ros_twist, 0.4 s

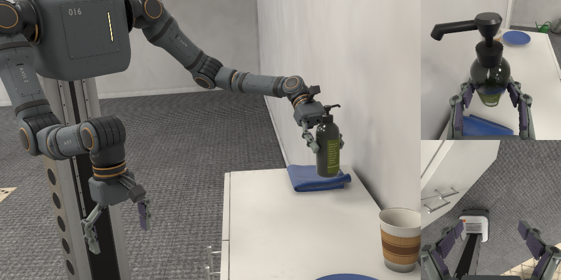R 532 -215 115, 0 0 -100, 0 -100 0, 106. L 617 390 166, 75 -39 -53, -46 -89 0, 61. Camera 1273 -591 565, -72 62 -30, 67 74 -8

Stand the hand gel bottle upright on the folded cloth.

right_twist: {linear: {x: 0.000, y: 0.000, z: 0.000}, angular: {x: 0.00, y: 0.00, z: 0.00}}
right_gripper: {position: 0.106}
left_twist: {linear: {x: -0.149, y: 0.176, z: -0.027}, angular: {x: 0.00, y: 0.00, z: -0.18}}
left_gripper: {position: 0.041}
